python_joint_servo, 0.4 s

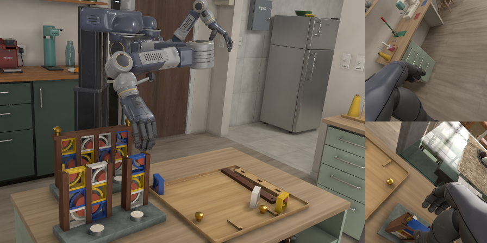R joints 25 93 95 112 -56 -88 -96, 221 -566 234, -1 5 -100, 73 -68 -5, 43, tips 15 17 125, 21 76 125, 3 76 125, -12 77 122, -28 81 109. L joints 70 83 -35 100 75 -110 16, 430 382 445, 0 0 -100, -100 0 0, 96, tips 15 12 123, 21 -106 124, 4 -106 125, -13 -107 122, -28 -104 102. Torso joints 611. Base. Camera 402 -1561 604, -6 96 -28, 99 9 7
right.servo_j([0.439, 1.621, 1.667, 1.948, -0.983, -1.541, -1.667])
right.gripper.move(0.043)
right.move_thumb(0.015, 0.017, 0.125)
right.move_index(0.021, 0.076, 0.125)
right.move_middle(0.003, 0.076, 0.125)
right.move_ring(-0.012, 0.077, 0.122)
right.move_little(-0.028, 0.081, 0.109)
left.servo_j([1.230, 1.445, -0.619, 1.740, 1.309, -1.921, 0.276])
left.gripper.move(0.096)
left.move_thumb(0.015, 0.012, 0.123)
left.move_index(0.021, -0.106, 0.124)
left.move_middle(0.004, -0.106, 0.125)
left.move_ring(-0.013, -0.107, 0.122)
left.move_little(-0.028, -0.104, 0.102)
torso.move(0.611)
base.move(0.000, 0.000, 0.000)

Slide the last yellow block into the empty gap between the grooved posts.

right.servo_j([0.162, 1.647, 1.654, 1.922, -1.003, -1.378, -1.449])
right.move_thumb(0.016, 0.017, 0.125)
right.move_index(0.021, 0.075, 0.126)
right.move_little(-0.028, 0.079, 0.109)
